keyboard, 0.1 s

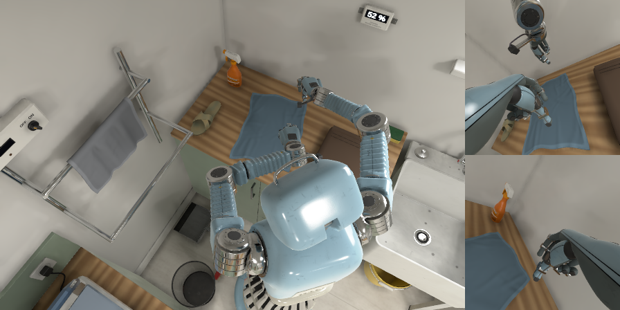R 283 1217 968, -1 100 3, -13 -3 99, 44, tips 16 59 128, 25 119 127, 6 120 128, -9 63 72, -20 61 63. L 203 1217 710, 0 100 0, 1 0 -100, 44, tips 16 -59 128, 26 -119 127, 7 -119 127, -9 -63 72, -21 -61 63. Camera 2327, -4 88 47, 100 4 0

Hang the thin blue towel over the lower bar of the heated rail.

R> f5 L> f5 x1
